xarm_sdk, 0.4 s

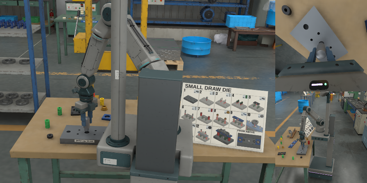R 259 378 90, 0 1 -100, 88 -47 0, 31. Base. Camera -1068 -55 809, 92 13 -37, 15 -99 3
arm.set_servo_cartesian([259.1, 378.4, 89.7, -179.9, -0.6, 62.0])
arm.set_gripper_position(243)
base.move(0.0, 0.0, 0.0)

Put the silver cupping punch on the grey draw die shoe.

arm.set_servo_cartesian([260.0, 379.5, 84.9, -179.9, -0.6, 62.0])
arm.set_gripper_position(0)
base.move(0.2, 0.0, 0.0)
